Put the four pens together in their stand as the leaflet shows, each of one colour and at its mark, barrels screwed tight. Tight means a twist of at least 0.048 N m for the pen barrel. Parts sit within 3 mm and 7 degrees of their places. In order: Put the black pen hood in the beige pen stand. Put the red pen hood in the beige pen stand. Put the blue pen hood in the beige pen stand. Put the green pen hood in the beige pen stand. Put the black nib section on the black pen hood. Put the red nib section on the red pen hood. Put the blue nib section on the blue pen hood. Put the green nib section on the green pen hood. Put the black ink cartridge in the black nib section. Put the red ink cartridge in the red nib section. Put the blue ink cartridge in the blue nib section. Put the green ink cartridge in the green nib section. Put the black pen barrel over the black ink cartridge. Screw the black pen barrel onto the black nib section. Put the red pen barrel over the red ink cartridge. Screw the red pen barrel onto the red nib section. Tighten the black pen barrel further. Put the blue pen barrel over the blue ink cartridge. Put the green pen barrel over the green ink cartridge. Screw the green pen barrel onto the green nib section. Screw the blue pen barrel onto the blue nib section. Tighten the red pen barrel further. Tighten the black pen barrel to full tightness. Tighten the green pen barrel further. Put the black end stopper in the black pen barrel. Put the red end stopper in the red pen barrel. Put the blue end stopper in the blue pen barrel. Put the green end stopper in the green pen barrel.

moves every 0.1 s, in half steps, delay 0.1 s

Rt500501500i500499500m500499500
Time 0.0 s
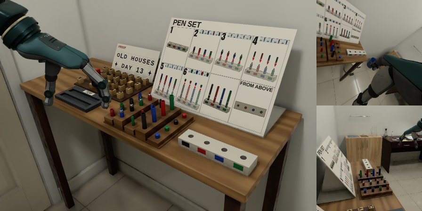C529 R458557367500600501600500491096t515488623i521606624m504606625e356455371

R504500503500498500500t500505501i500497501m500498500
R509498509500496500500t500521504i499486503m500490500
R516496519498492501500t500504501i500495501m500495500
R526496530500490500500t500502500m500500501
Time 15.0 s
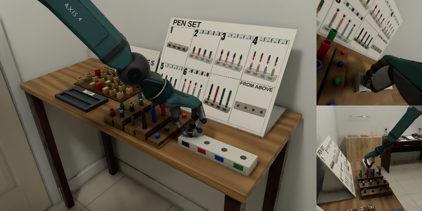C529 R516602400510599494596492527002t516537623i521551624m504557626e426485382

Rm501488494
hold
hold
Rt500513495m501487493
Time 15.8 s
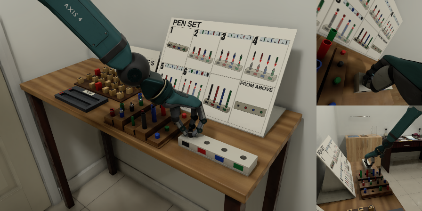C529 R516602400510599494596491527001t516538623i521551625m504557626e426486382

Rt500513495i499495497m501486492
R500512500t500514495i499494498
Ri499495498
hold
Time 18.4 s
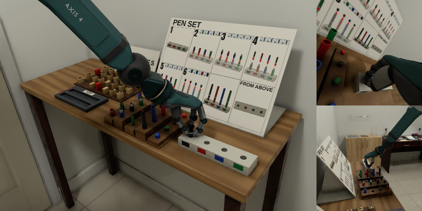C529 R516602400510599494596492527000t515542622i521546623m504558627e426486382

R499494498t502512495
R499494498m500487494
R500492500
R500492500
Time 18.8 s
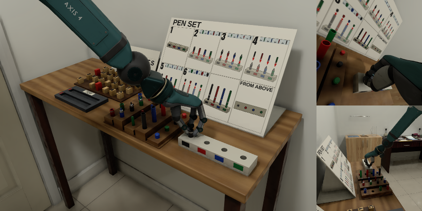C529 R516601400510599494596492527000t515543622i521545623m504558627e426485382

R499494498
R499496498
hold
hold
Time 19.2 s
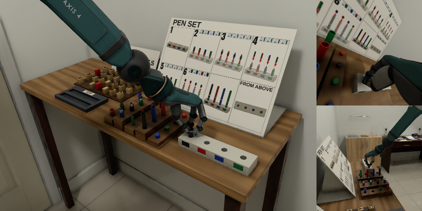C529 R516600400510599494596492527000t515543622i521545623m503558627e425485382

Rt502511496m501488495
Rt501505498i499498499m501495498
Rt500499500i500501500m500501500
Rt500497500i500503500m500503500
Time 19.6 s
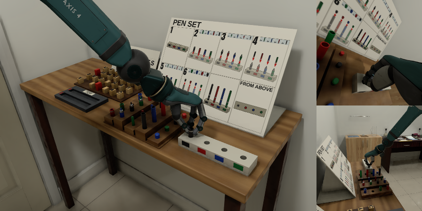C529 R516600400510599494596492527000t515542622i521546623m504559628e425484382

Rt500495500i501505500m500504499
Rt500485501i501517502m500511498
Rt500484502i501523502m501513498
Rt500489501i500525501m501508498
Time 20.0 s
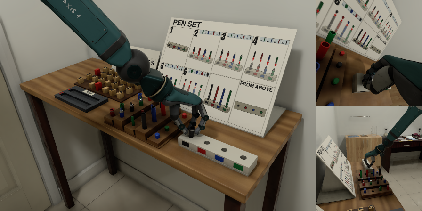C529 R516600400510599494596492527021t515530623i522561624m504569626e425484382

Rt500495501i499510501m500501500
Ri499501501m500498500
Ri499496501m500498500
hold
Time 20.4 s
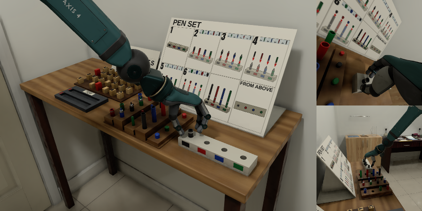C529 R516600400510599494596492527031t515525624i521571625m504571625e425484382

Rm500499500
R500496500
R500488500
R500482500
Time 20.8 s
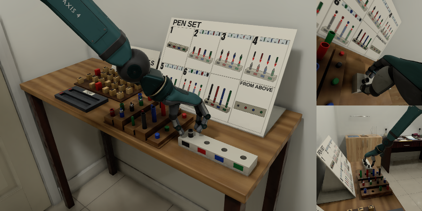C529 R516599400510599494596492527030t515524624i521569626m504570625e425484382

R500482500
R500482500501502502500
R502482499503504505500
R502478499506508508500
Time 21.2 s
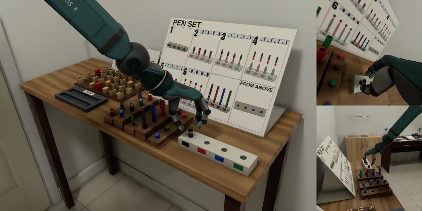C529 R516595400509599495596493526030t515524624i521569626m504569625e423482381

R502474499508512512500
R502474499508512512500
R502478499506510508500
R502486499504506505500
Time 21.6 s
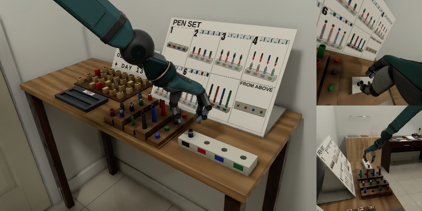C529 R516591400502600499598499518030t515524624i521569626m504569625e422481381

hold
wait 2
Ri500501500
Rt500494501i500507501m500494497
Rt500482502i498520502m501482483
